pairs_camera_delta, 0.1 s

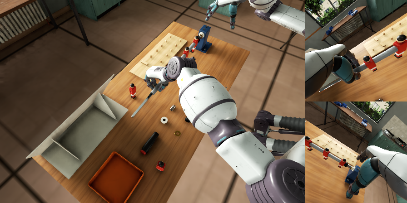R 366 -434 938, -1 54 84, -82 -48 30, 119, tips 21 -14 152, 30 130 154, 6 130 155. L 20 -73 861, -1 53 85, 83 48 -29, 16, tips 21 -38 153, 33 -75 154, 9 -75 154. Camera 1619, 1 -54 -84

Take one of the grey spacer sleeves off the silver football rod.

R: position x=+0 y=+0 z=+0 | L: position x=+0 y=+0 z=+0 grip=-15 thumb thumb_x=+2 thumb_y=-21 thumb_z=-7 index index_x=-1 index_y=+10 index_z=-4 middle middle_x=-1 middle_y=+11 middle_z=-5
